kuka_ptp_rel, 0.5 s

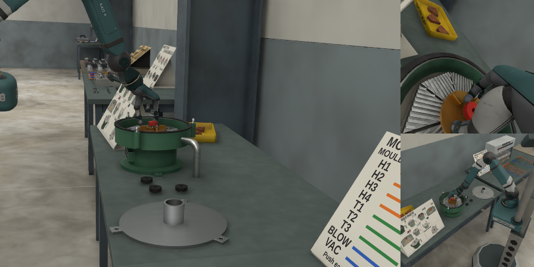R joints -7 37 119 -13 0, 581 76 158, 0 0 -100, 99 12 0, 22, tips 14 22 124, 15 74 125, 7 45 62. Torso joints 705. Base. Camera 7 -1385 482, 46 86 -23, 89 -46 4

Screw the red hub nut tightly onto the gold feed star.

PTP_REL {A1 4.65, A2 1.46, A3 -3.50, A4 2.52, A5 -0.21}
GRIP(19.5)
SET_thumb({thumb_x 0.4, thumb_y 1.2, thumb_z 0.1})
SET_index({index_x -0.1, index_y -5.1, index_z -0.1})
SET_middle({middle_x 0.0, middle_y -1.0, middle_z 3.1})
SET_base({forward 0.1, left 0.0, turn_left -0.02})
